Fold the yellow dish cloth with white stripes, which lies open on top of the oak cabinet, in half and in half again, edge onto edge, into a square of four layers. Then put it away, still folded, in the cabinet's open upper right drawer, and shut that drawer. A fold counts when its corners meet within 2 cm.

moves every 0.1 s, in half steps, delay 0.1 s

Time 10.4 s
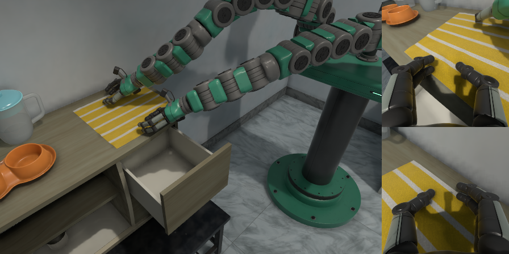C539 R409648483416553516509484598041t500471645i512529647m488529647e515574490 L451648440412547505514517597039t500528645i512472647m488471646e571598455

Rt500496501m500499500 L489510494486506500500t500496501i500505500m500505501
L489510494486504500500t500496500i500505500m500504500
L489512497486504500500t500495500i500505500m500505500
Rt500496501 L490512495486506500500t500496500i500505500m500506500
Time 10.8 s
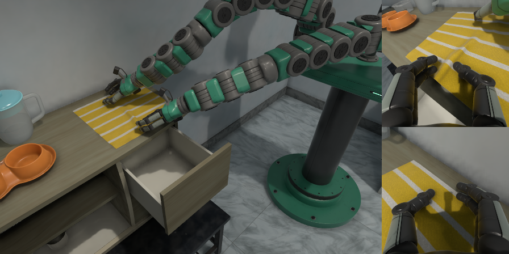C539 R409648483416553516509484598041t500471645i512529647m488529647e515574490 L449648440412547505518525595028t500522645i512478647m488477647e570600454

Rm500499499 L492510494484508498500t500497501i500505500
L490510495483508500500t500497501i500505500m500505500
Rt500495502 L490510495482508501500t500497501i500506500m500506500
Rt500495501 L490510495482508501500t500497501i500506500
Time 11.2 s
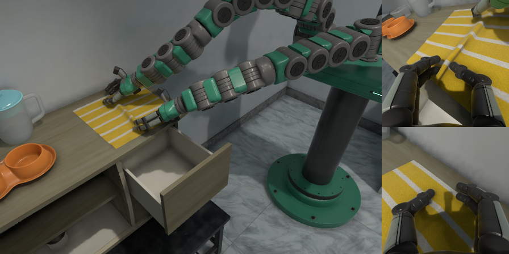C539 R409648483416553516509484598041t500471645i512529647m488528646e515574490 L447648439412547505524535591015t500515644i512484647m488483647e568603453

L492512494486504500500t500498501i500506500m500505500
Rm500500501 L492510494t500498502i500506500m500506500
Rm500501501 L493510496t500499502i500506500m500506500
Rt500494502 L494512497500500500500t500499502i500506500
